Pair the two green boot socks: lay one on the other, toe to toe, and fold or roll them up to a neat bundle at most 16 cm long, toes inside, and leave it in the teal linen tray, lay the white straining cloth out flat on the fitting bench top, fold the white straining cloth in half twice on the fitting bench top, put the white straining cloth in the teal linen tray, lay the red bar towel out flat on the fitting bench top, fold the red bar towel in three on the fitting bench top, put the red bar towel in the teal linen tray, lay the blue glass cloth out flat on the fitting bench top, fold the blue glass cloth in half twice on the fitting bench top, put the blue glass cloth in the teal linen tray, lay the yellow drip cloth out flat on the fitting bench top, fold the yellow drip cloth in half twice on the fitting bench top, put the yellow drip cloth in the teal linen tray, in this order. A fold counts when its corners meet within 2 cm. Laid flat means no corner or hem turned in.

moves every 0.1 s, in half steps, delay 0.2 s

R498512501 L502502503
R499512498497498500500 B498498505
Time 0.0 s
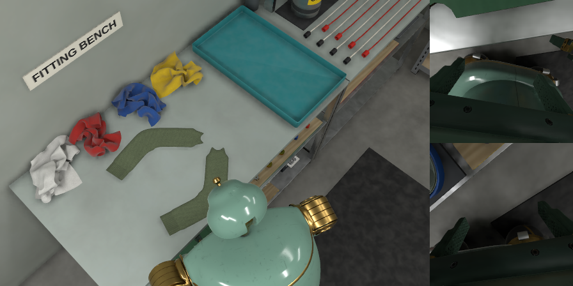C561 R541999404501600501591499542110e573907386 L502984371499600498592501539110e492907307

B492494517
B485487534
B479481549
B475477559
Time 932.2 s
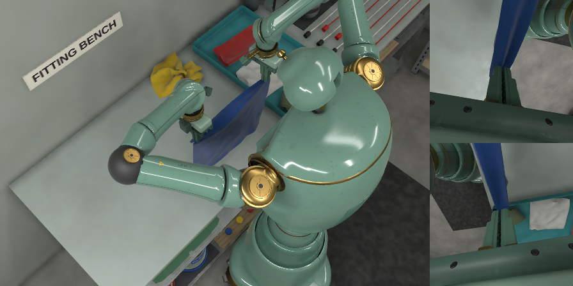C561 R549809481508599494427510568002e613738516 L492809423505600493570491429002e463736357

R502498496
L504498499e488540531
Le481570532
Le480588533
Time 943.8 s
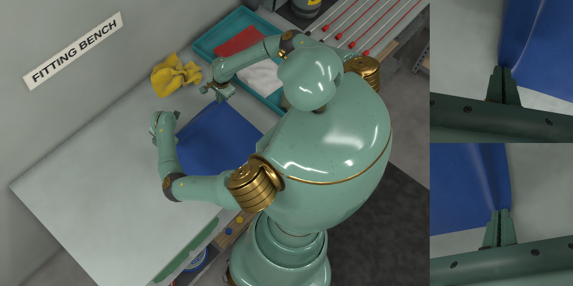C561 R512891516496600504427494568002e580792503 L456889460487599510570516430002e484816380

R504496409487484500500 L545472524513510500500
L550472523510510497500
R503494410487484500500 L549470525509512496500
R501494409 L546470525505512494500
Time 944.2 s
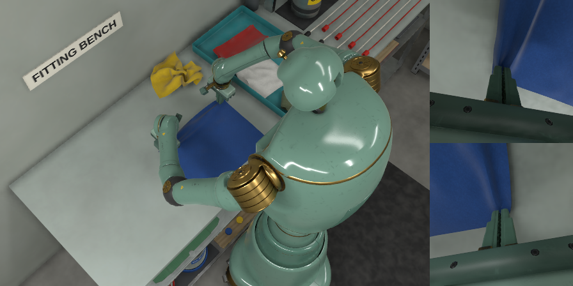C561 R512891515497600504427495568002e580792502 L457890459485598512570519431002e484817377

R501494409487484500500 L546468525504512492500
R503492410 L544466529507512492500
R501492409 L544464532509512496500
R500492407490482500500 L541462534
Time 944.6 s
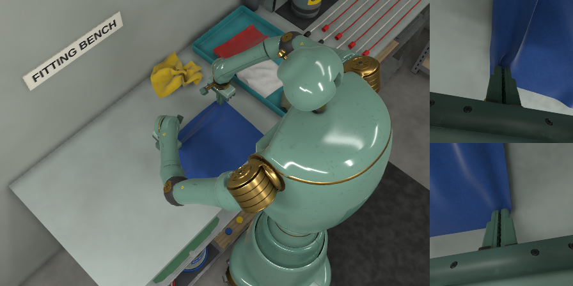C561 R513892515498600502427497568002e579793502 L460892457489599508570513430002e485817378

hold
hold
L538462537512512499500
L542458539508514494500
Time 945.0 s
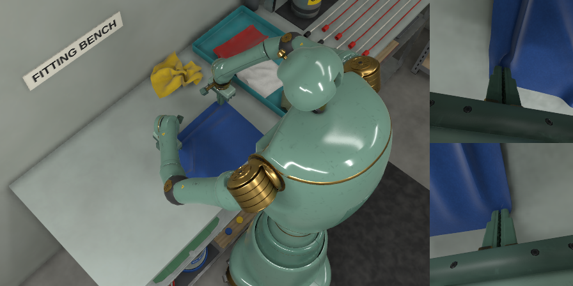C561 R513892515499600502427498568002e579793502 L460892456491599506571510430002e485817378

L544456542506516488500
R497492410 L544456542507516490500
R497492410490484503514 L544454545512514496515
R497490410490484503505 L540450550517516500505
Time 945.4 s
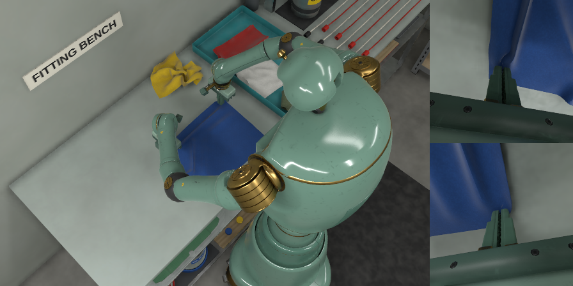C561 R513892515499600502427498568002e579793502 L460892456496600502571504429002e485816381

R495488411488482501503 L538448557518516501503
R493488410 L539448561518516501500
R492492406487482502505 L540448563520516500505
R492492403 L541446564
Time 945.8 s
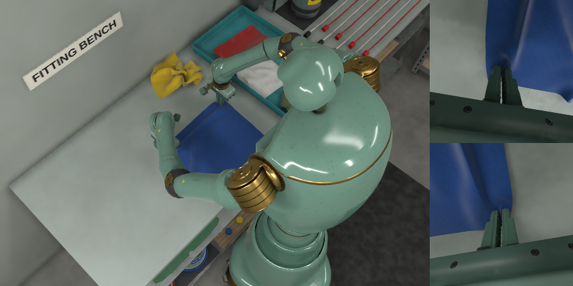C561 R512892515499600502427498568011e579793501 L460892456498600500571501430011e486815384

R492492403490480503505 L541444564521518502506
R491490402 L543442568
R489490398487480502506 L546440571523516500505
R490490397 L547438572523516500500
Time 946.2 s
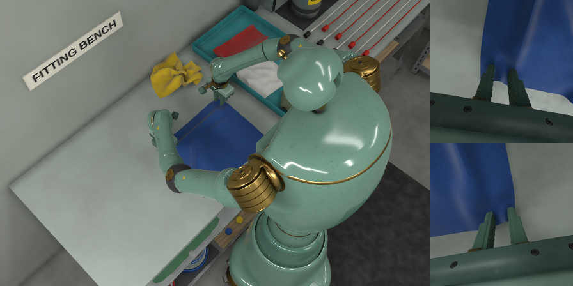C561 R511893516499600502427498568021e578794500 L458892458498600500571501429022e486814387

L544440565521516502500
L552434569
L557432569524518502500
R494486392487480502500 L559432568526518501500
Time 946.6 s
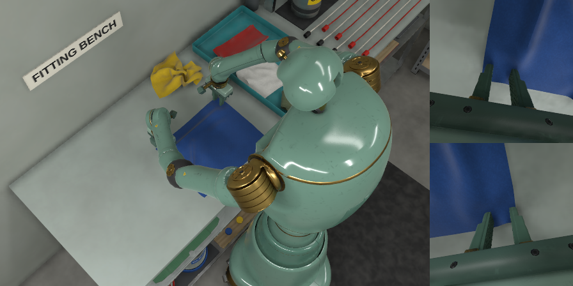C561 R511893517499600501427498568027e576795498 L456893460498600499571501430027e487812390

hold
hold
R494488389488480504505 L558436567523516500505
L557436565
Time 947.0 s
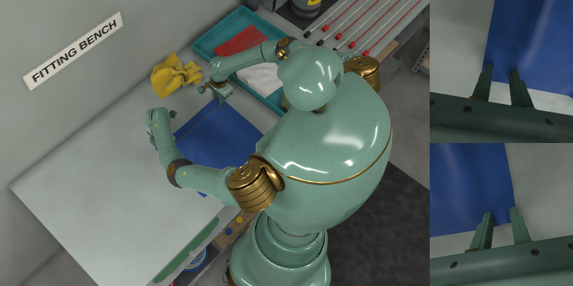C561 R511893517499600501427499568027e576795498 L456892460498600499571501429027e487812390

R494486392
hold
hold
hold
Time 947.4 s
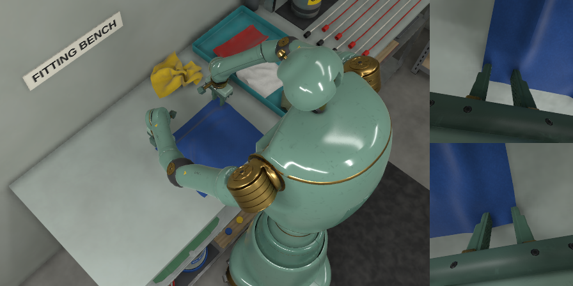C561 R511893517499600502427498568032e576795498 L456893460498600499571500429032e487812391

L558434567
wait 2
R493478380485478504508 L574400605538526504508
R500470387487480502513 L579384611542530506513
R512458413493486500500 L559398565528520504500
R514450419 L531430512511506502500
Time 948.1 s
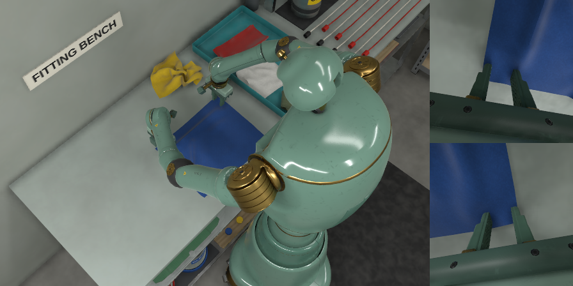C561 R510893516499600501426498568039e577795499 L457890463497600503569504428040e487812390

R512442416491484502500 L525432496508504501500
R511438414491482502500 L537414510511510502500
R515436421493484500500 L548402521513512500500
R522440426492486499505 L551404521513514500505
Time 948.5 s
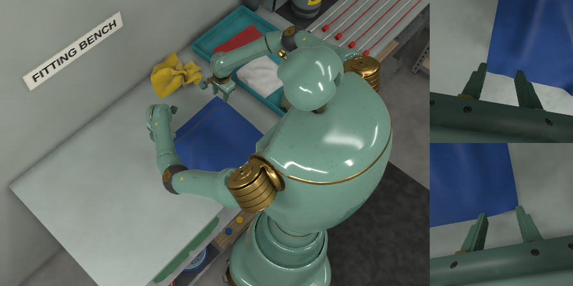C561 R513884517499600503428497569045e582788505 L456884460495600502571505429045e484813384

R524444429493486498500 L549410515512514499500
R524444432493486498500 L544414509510512500500
R526444435493486498500e477486492 L545416504510510500500
R530442440493488498500 L546420498508510501500e498484531
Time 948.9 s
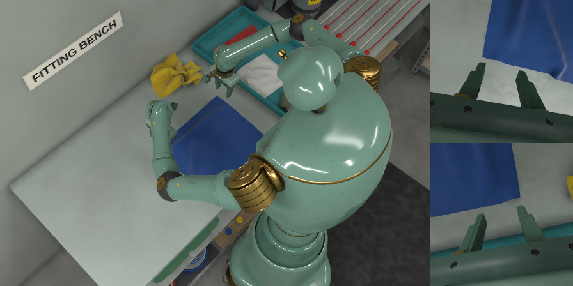C561 R516872515498600503428497569050e587780511 L458872456496600502571504430050e480811378

R531444442 L545420496507510500500
R533446445495490496503 L545422494507508500503
R534448449 L540422493506508501500
R534448452498490497497 L537424490506508501497
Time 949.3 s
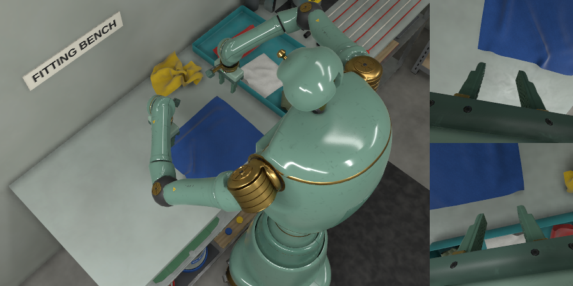C561 R520860511499600502428497569050e592771515 L462861452497600501571503430050e477810374

R534450455 L535428486
R534450455498494497500 L532430486
R532450456 L534432485504506502500
R533450460 L532432483
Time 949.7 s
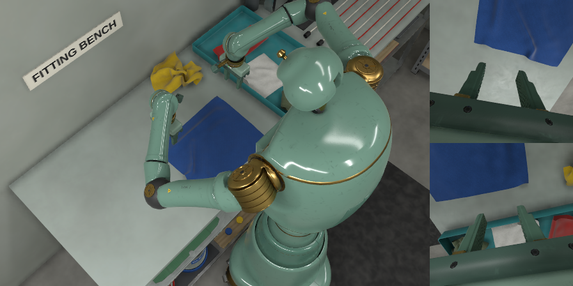C561 R524848508499600502427498569050e598764517 L465849448497600502571503430049e472805370

R532448463 L533436480
R531448464499494498503 L533440480503506500503e496478528
R531450464 L532442479
R530452467 L532442479
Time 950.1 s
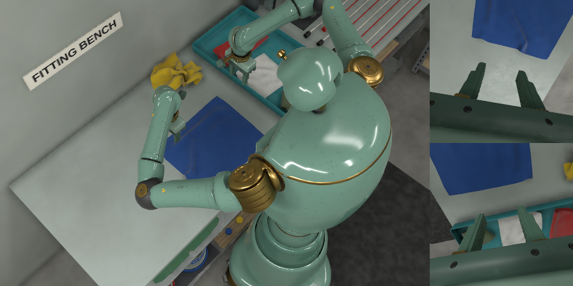C561 R529837504499600502428498569050e602757518 L468837443496600502571504430049e467797366

R532456469499496498497 L532444479501504502497
R530462470 L531450482
R525470474 L526458485
R519478478 L523470490
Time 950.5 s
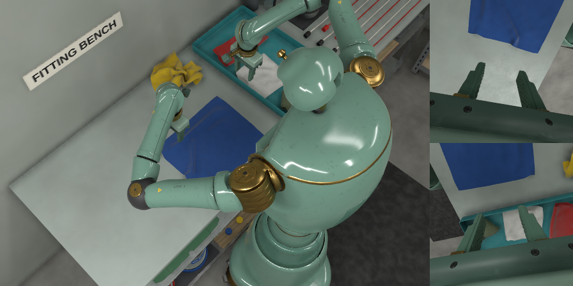C561 R533826500499600502428498569050e607750518 L472827438497600501571503430049e463789363

R512490483 L518482494
R510498487
R509502488500496497503 L510496500501504502503
L510496500
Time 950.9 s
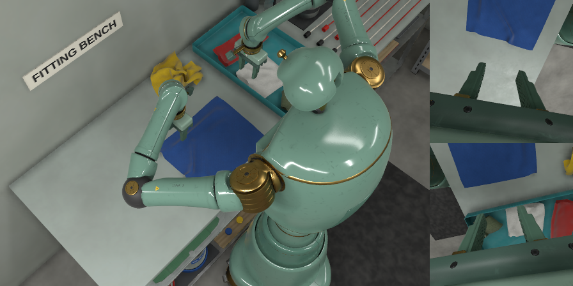C561 R536821498499600502428498569050e609747518 L475821436497600501571503429049e461784362

R507502490500498500497 L510496500503502500497
hold
L510496500501502502497
hold
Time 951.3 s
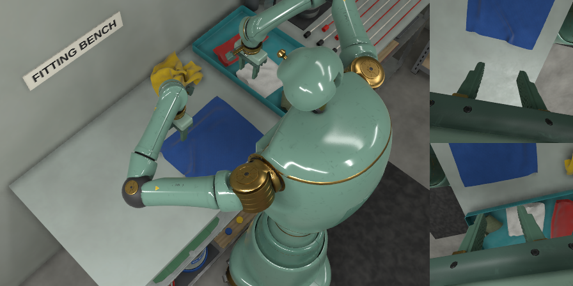C561 R536821498500600502427498569048e609747518 L475821436497600502570503429051e461784362

hold
L510494500
hold
hold
hold
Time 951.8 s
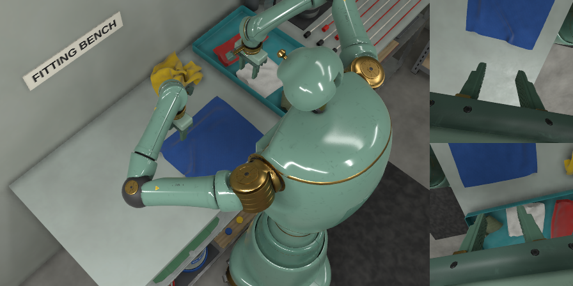C561 R536821498499600502427498569048e609747518 L475821436497600501571503429048e461784362

hold
R507508492 L511498502
R508518494e463540500 L511508504e499508536
R508532494e464560505 L510526503e491506532
R505546496e460576507 L504540502500502500500e490516530
R502554496e459582508 L504550502e493528530
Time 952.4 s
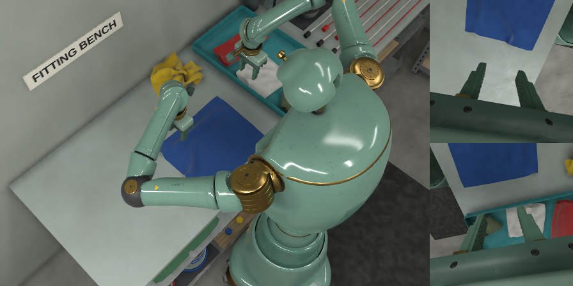C561 R536824498499600502427498569048e609748518 L475823436497600501571503429048e461783362

R504552495499500498500e460578507 L507548500e494536532
R506546495e462570506 L507540500e494538532
R505540496e463566508 L504538499500500500500e495540534
R503538498501500502500e463564508 L504538499e494540532
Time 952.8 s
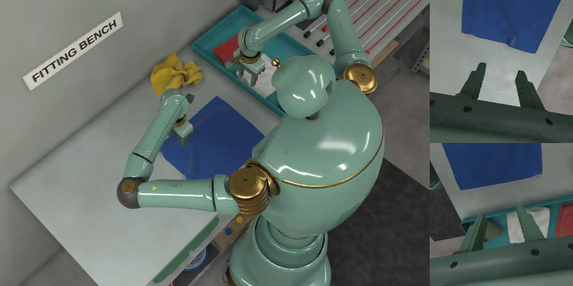C561 R536835499500600501427499569048e609761520 L475834437497600501570503429048e458785362

R502542496e463566508 L506540498e494542532
R503540498e463564508 L504538499e494542532
R503538498e463562508 L506536501e492540533
R503536498e464564509 L506536501e492538533
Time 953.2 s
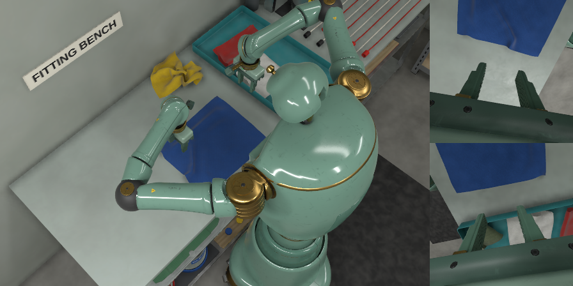C561 R536843499500600501427499569048e608772522 L475843437497600501571502429048e455790362

R503528498e466558508 L504528499501500502500e491534532
R503514498e468544504 L504512499e494520529
hold
R504498495 L506496498
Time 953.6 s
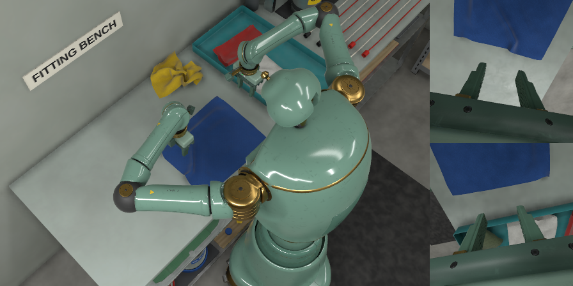C561 R536850499499600501427499569048e608781524 L475850437497600501570503429048e453795363

hold
hold
R502504499 L504502499500500500503
R502506496 L512508496
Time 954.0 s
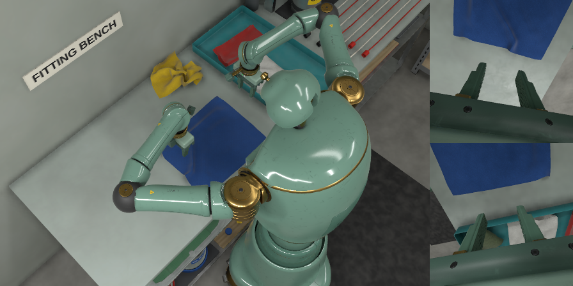C561 R536850498499600501427499569048e608782525 L475850436497600501570503429048e453794363

R501510494 L520514490500500500497
R501514494 L527526482
R501518494 L532534479500500500497
R501520494 L536542475
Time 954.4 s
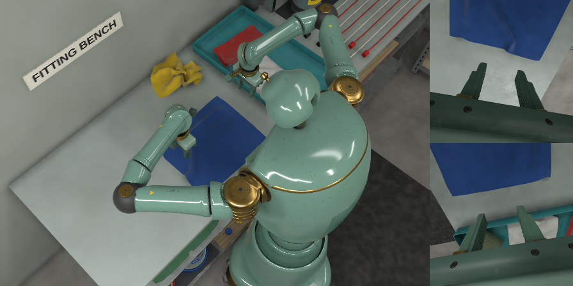C561 R536851498500600501427499569048e607783525 L477852435497600501571503429046e453795363

R501524494 L538546471500500500497
R501526494 L536548471
R499526496 L534548475497500500497
R501524494 L532550479
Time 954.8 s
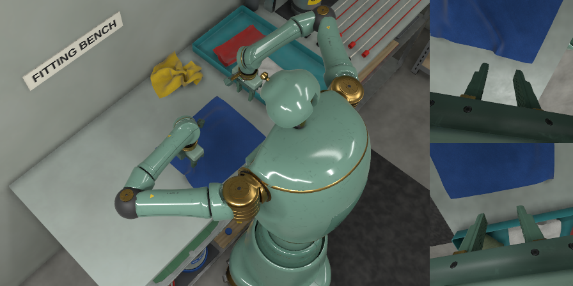C561 R535856498500600501427499569048e606786525 L484861429497600501570503429040e453801361

R501522494 L528552481500500500497
R502522493 L527552482500500500500
R501522492 L522554483498500501497
R501524494502500499500 L519556488
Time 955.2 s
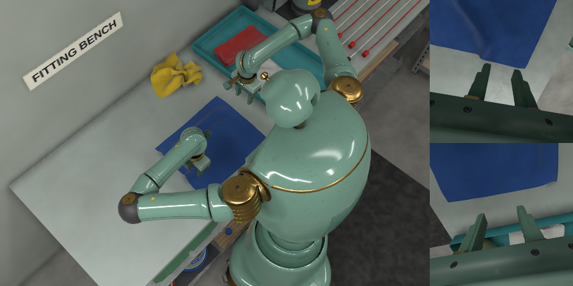C561 R535861497500600501427499569048e605789525 L489872425498600501571502429034e454808360

R500526497 L517556490500500500500
R500524497500500500500 L514554489
R504520495 L513550490
R504516495 L510540493
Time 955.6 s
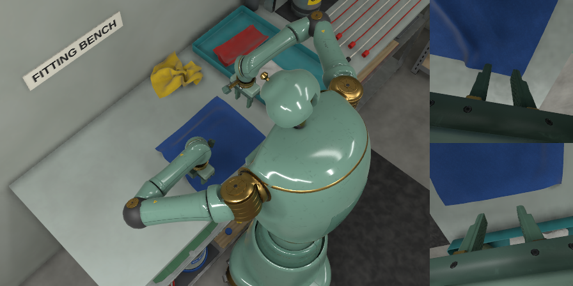C561 R534866497500600502427499569048e603792525 L492883423498600500571501429031e456816359

R502512496 L508528494498500501503
R502508496 L506516495
L505506496500500500496
hold
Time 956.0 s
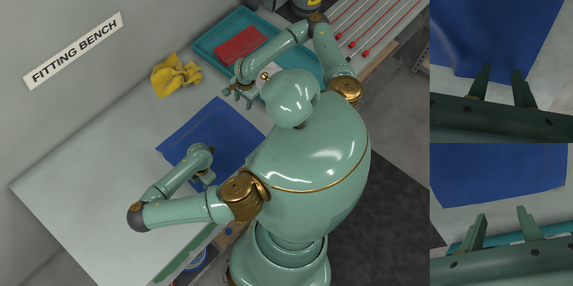C561 R534869496500600501427499569048e602794525 L493891422498600500571501429034e458821358

hold
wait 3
L505504496
hold
L505504496
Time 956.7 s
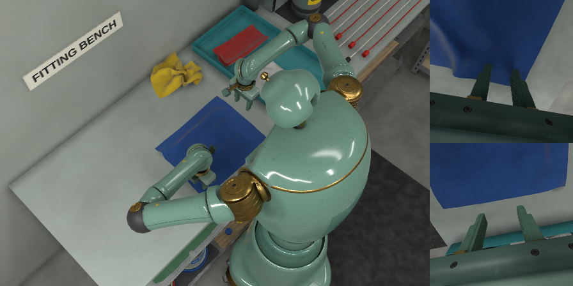C561 R534869496500600501427499569048e602794525 L493891422499600500571501429030e458821358

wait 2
L505506496
L505510496
L505514496
L504514499498500504500
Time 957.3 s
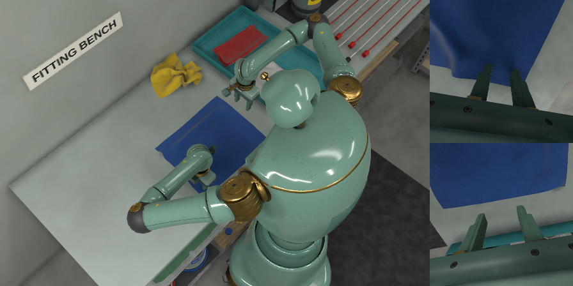C561 R534869496500600501427499569048e602794525 L494892422499600500571501430030e458821358

L504514499
L504512499
L503498498500500500500
R503502498
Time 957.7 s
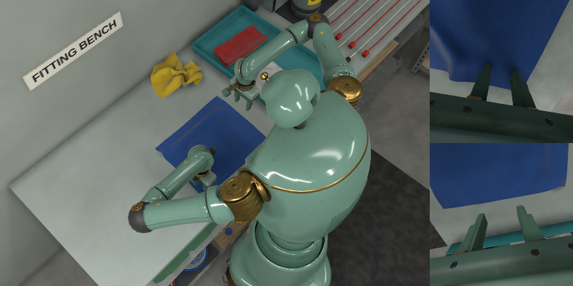C561 R534869496500600501427499569048e602794525 L494894422497600500571502430030e459823359

hold
hold
L505502496
hold
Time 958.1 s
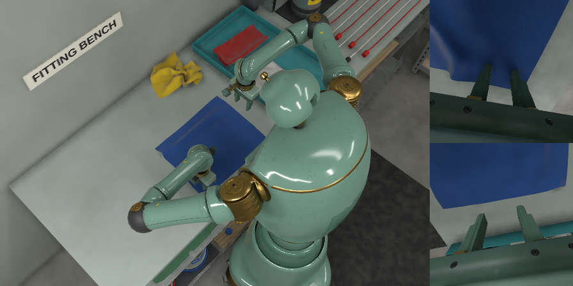C561 R534869496500600501427499569048e602794525 L494893422498600500571501430030e459822358

hold
L505504496498502501500
L506504495
L508506494
L510506490
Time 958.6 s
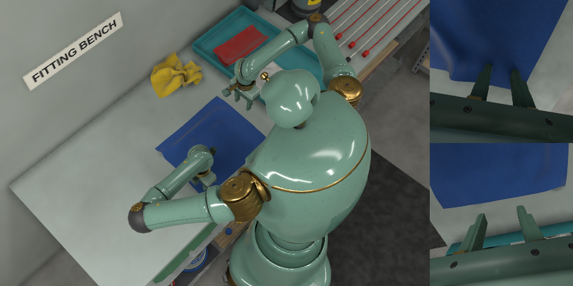C561 R534869496500600501427499569048e602794525 L494893422498600500571501429030e459822358

L512506489
L512506489
L513506488
L513504488
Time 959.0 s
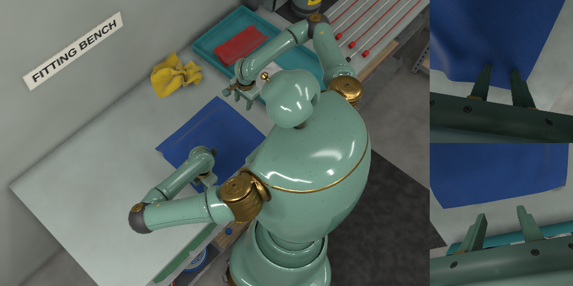C561 R534869496500600501427499569048e602794525 L495894421498600500571502429030e459823358

L512504486
L510506487
L512506489
L512506489
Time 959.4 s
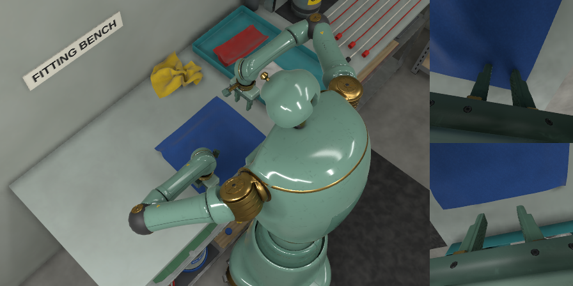C561 R534869496500600501427499569048e602794525 L496894419498600500571502429030e459823357

L513504488
L512504489
hold
hold
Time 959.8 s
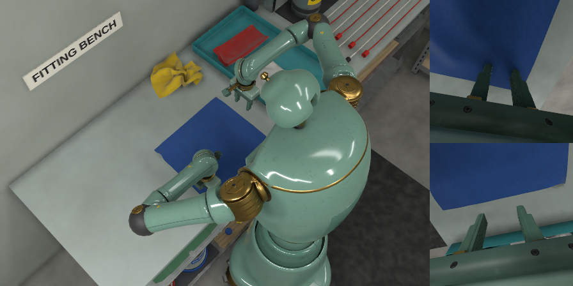C561 R534869496500600501427499569048e602794525 L498893417498600500571501429030e459824356

hold
L505494496500500500504
L506484495
L505470496
L505458496500500503504
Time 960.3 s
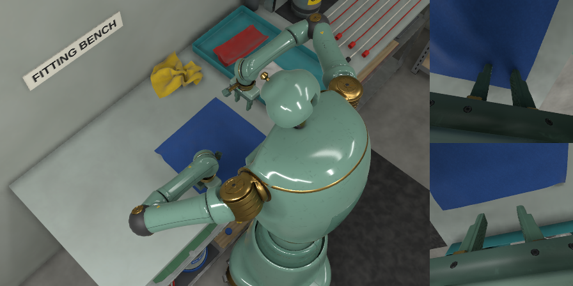C561 R534869496500600501427499569048e602794525 L498893417498600500571501429034e459823356

L500452503
L494454509498500501503
L483454518
L475454524498500501504
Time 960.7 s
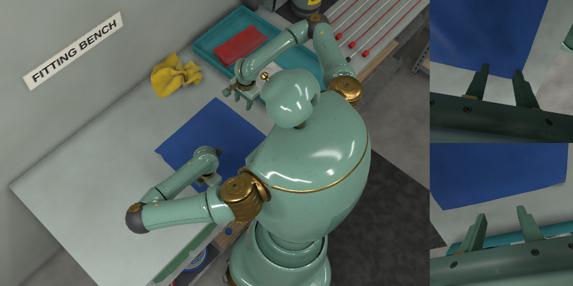C561 R534869496500600501427499569048e602794525 L498884417497600501571502429038e457818357

L470456527
L468456531498502501503
L470458533
L471458532500500500500
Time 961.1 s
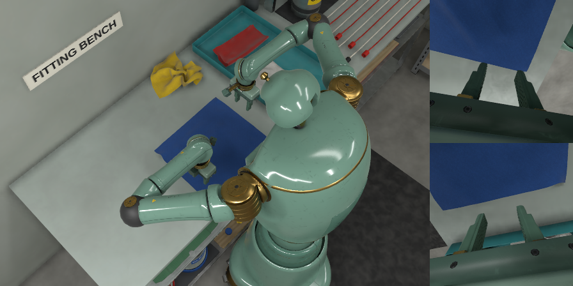C561 R534869496500600501427499569048e602794525 L492874422497600500571502430045e455810359

L470458527
L469458526
L471464524
L477470522
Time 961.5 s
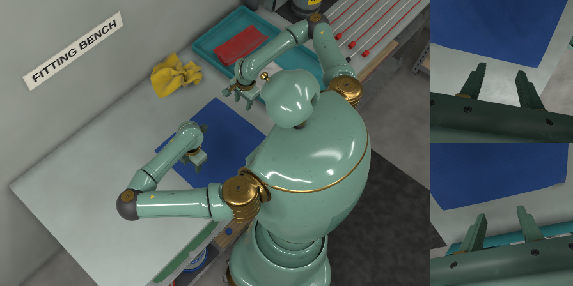C561 R534869496500600501427499569048e602794525 L485864429498600500571501429048e453803361

L482476519
L488480514
L495490506
hold
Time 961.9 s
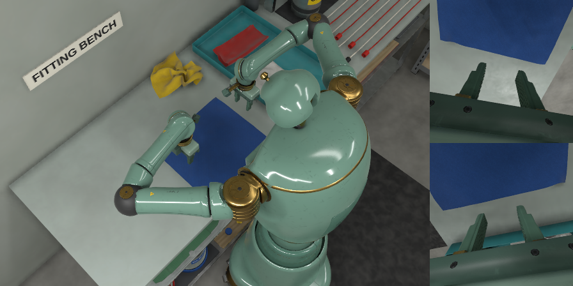C561 R534869496500600501427499569048e602794525 L479858434498600500571501429048e453799363

hold
hold
R503508498 L504510499
R503514498500500500505 L504520499500500500503
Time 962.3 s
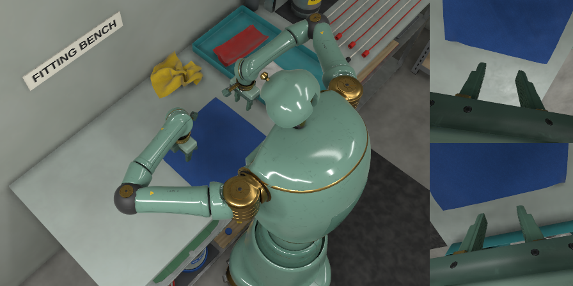C561 R534869496500600501427499569048e602794525 L477856435498600500571502429048e453798363

R504522495 L504534502
R504528495 L504544502501498502503
R502536493 L504552502
R502540493 L504556499498500501503
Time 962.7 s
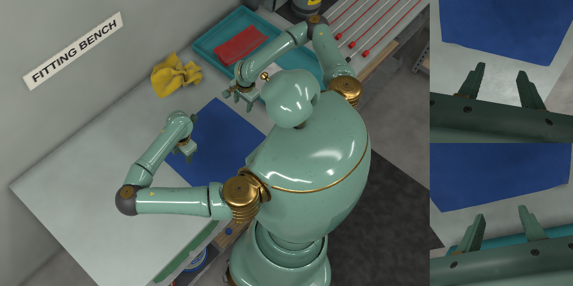C561 R534872496500600501427499569053e602796525 L477862435498600500571501429052e453801363

R502542493500498500500 L504560499
R504540495500498500504 L504562499501500502500
R504538492 L503562498
R503538490 L502560499501500502504
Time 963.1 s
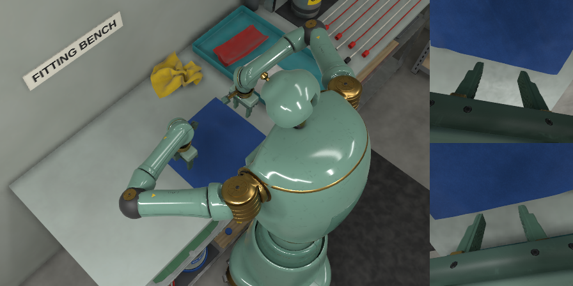C561 R534881495500600500427500568057e601801524 L477874435498600499571501430055e454808364

R502536493 L503556500
R502532493500500500503 L502550503
R501524494 L504538502
R502516496 L506528501
